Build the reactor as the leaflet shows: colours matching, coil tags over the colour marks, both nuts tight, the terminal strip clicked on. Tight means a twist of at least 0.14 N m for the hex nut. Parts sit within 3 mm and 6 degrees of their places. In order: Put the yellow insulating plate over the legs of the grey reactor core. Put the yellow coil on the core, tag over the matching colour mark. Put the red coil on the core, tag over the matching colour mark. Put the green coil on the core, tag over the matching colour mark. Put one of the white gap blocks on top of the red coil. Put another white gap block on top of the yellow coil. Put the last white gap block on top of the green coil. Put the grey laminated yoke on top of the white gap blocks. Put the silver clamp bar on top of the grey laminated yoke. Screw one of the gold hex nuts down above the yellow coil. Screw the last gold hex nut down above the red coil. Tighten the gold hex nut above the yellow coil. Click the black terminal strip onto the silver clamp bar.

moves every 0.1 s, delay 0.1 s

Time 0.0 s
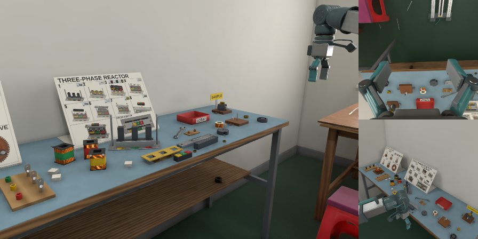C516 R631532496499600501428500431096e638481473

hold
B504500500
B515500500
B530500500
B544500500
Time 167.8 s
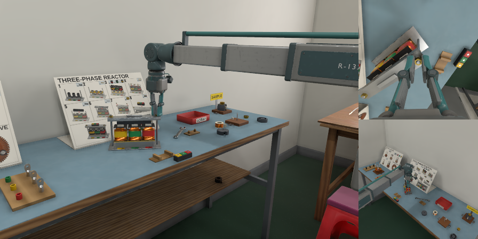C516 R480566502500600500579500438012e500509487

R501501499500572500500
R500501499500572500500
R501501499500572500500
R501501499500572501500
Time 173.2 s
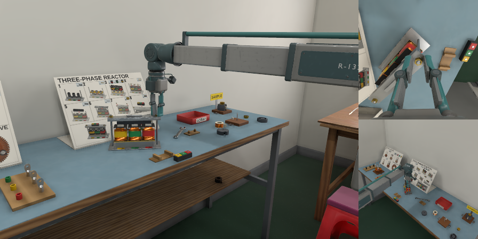C516 R480566502500600499591500458020e500510487

R500499500500451500500
R500500500500472500500
R500500500
hold
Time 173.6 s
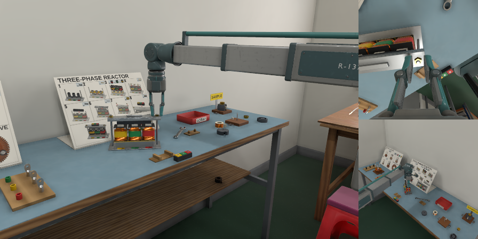C516 R480566502500600499600500509020e500509487

hold
R500500500500500500480
hold
hold
hold
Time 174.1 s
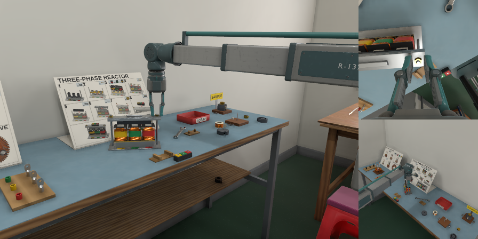C516 R480566502501600499599500511018e500509487

hold
hold
hold
hold
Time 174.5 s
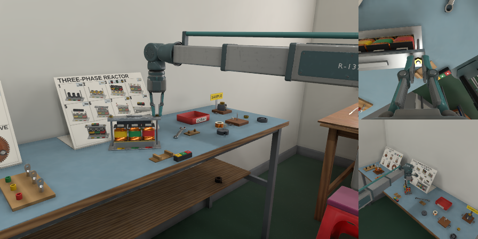C516 R480566502501600499599500511012e500509487

R500500500500523500500
R501500500500546500500
R500500500500563500500
R500500500500570501500
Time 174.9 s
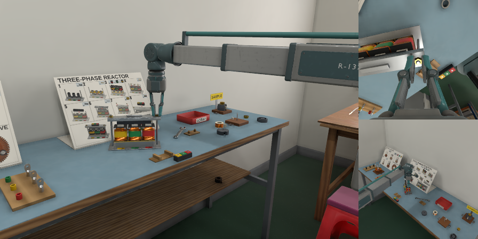C516 R480566502500600499598500482012e500509487

R500500500500572501500
R500500500500572500500
R500500500500572500500
R500500500500573500500
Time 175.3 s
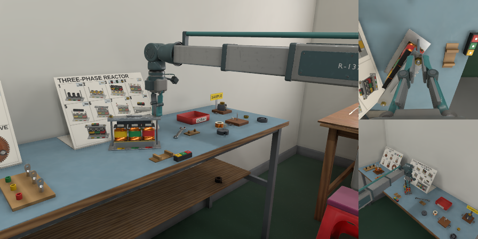C516 R480566502499600500556500417012e500510487

R500500500500573500500
R500500500500573500500
R500500500500573500500
R500500500500573500500
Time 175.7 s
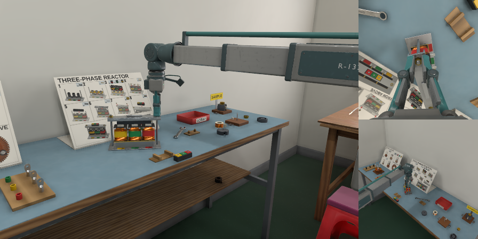C516 R480566502499600500478500403012e500510487

R500500501500573500500
R500500501500573500500
R500500501501574501500
R500500501501574500500
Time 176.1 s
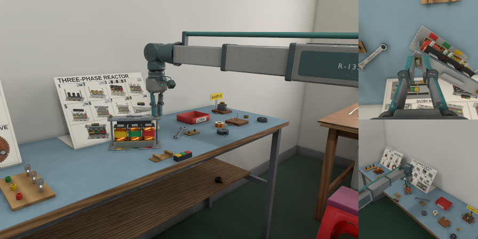C516 R480566502500600501414500449013e500510487

R501500500500574500500
R500500500500570500500
R500500500500551500500
hold
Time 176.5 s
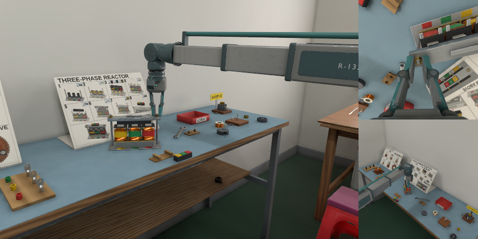C516 R480566502500600501404500527013e500510487

hold
hold
hold
hold
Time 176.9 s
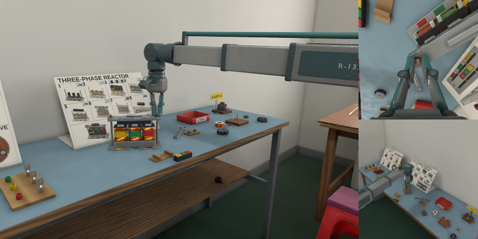C516 R480566502501600501408500540013e500510487

R500500500500525501500
R500500500500548501500
R501500500500566501500
R501500500500568500500
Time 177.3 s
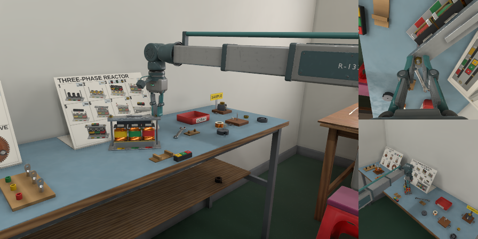C516 R480566502500600501424500565014e500510487

R500500500500551500500
R500500500500529500500
hold
R500500500
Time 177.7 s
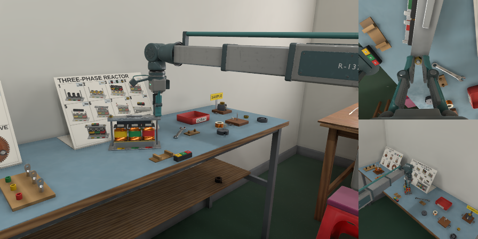C516 R480566502501600501468500595013e500510487

hold
hold
R500500500500513500500
R500500500500525500500
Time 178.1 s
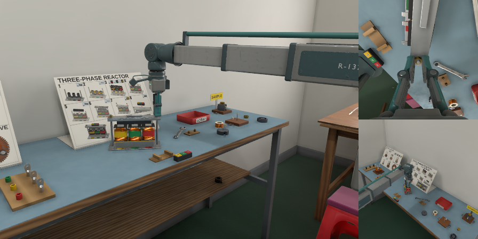C516 R480566502501600501470500596013e500510487

R500500500500524500500
hold
R500500500500507500500
hold
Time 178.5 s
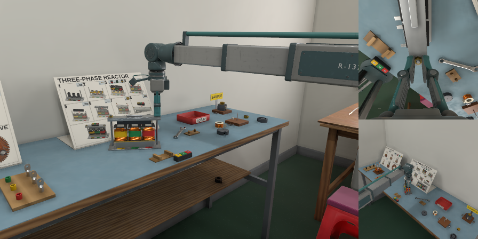C516 R480566502501600500491500600013e500510487

hold
hold
R500500500500515500500
R499500501500529500500
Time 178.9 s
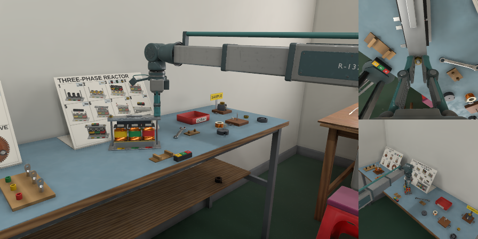C516 R480566502501600500493500600013e500510487

R500501500500539500500
R500501500500541500500
R500501500500530500500
hold
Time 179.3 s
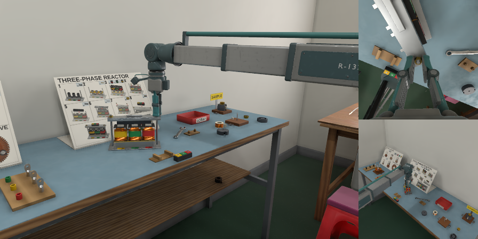C516 R480566502501600500532500595014e500510487

R500501501500507500500
hold
hold
hold
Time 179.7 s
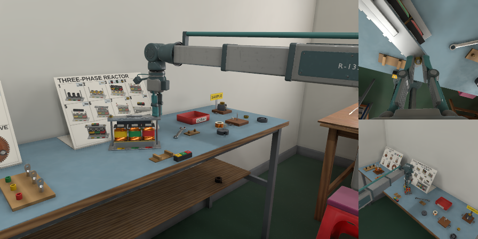C516 R480566502501600500541500591014e500510487

R500501501501500500514
R500501501501500500509
hold
R500501500500500500500
hold
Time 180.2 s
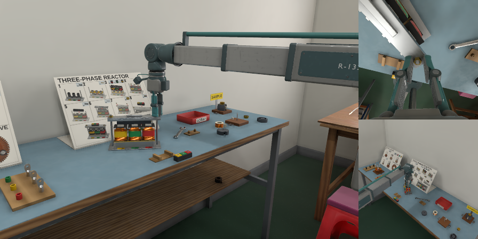C516 R480566502501600500542499591023e500510487

hold
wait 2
R499487500500494500505
R496475500500486500500
R489470499500469500500
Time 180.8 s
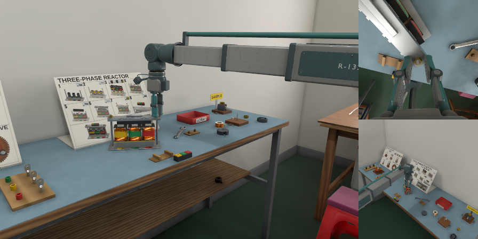C516 R480564502501600500539500592023e500507487

R482475498500454500500
R478483497500443500497
R477489497500438499500
R477493497500436500500
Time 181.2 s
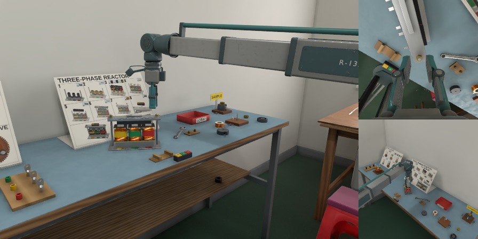C516 R475557501501600501490499599025e494501487

R478495497500435500500
R479497497500435500500
R480498496500435500500
R480498496500435500500
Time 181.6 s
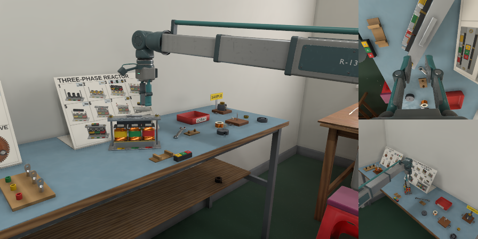C516 R468555501500600501426500567025e487500486

R481498496500435500500
R481499497500435500500
R481499497500435500500
R481500497500435500500
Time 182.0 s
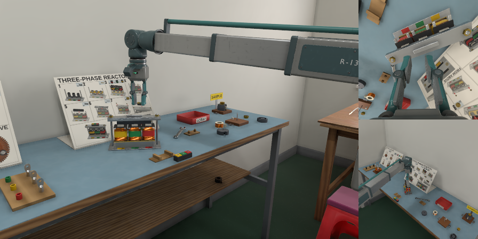C516 R461554499500600501400500501025e482499485

R482500496500435500500
R482501496500435500500
R482501496500435500500
R481501498500435500500
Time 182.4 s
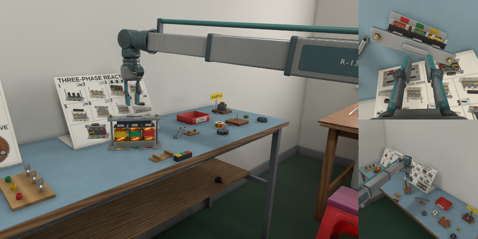C516 R455554498499600501425500434025e476500485

R481501498500435500500
R481502498500435500500
R481503498500435500500
R480504497500435500500
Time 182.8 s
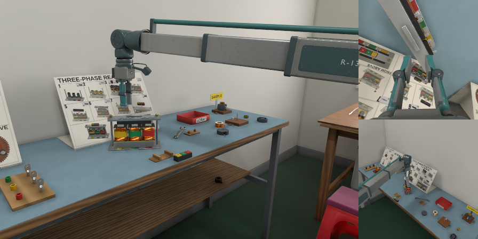C516 R449555497499600500488500401025e470500485

R479504497500435500500
R477505496501434500500
R476506497501435500500
R478511497500437500500
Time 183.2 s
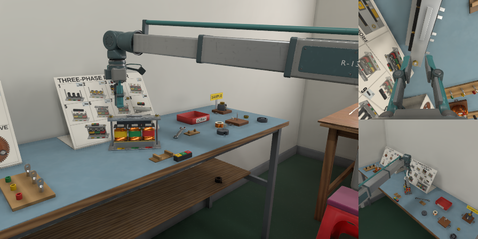C516 R442556496499600499558500419025e463501484

R481515498500442500500
R487514499500459500500
R493508499500477500500
hold
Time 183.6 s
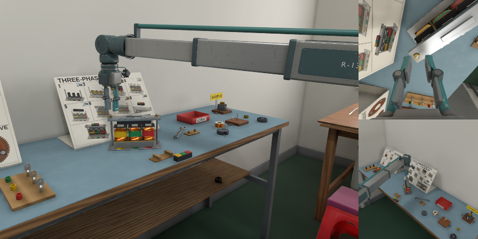C516 R436561496500600499593500464025e458505484

hold
R500500500
hold
R500503500
R501509498
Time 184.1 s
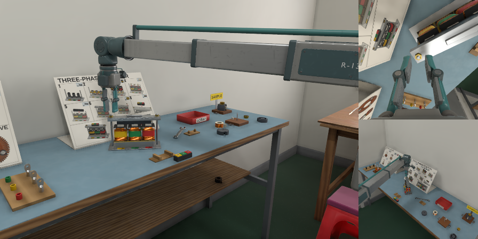C516 R436561496500600499595500469025e458505484

R500513498
R500515498
R500512498
hold
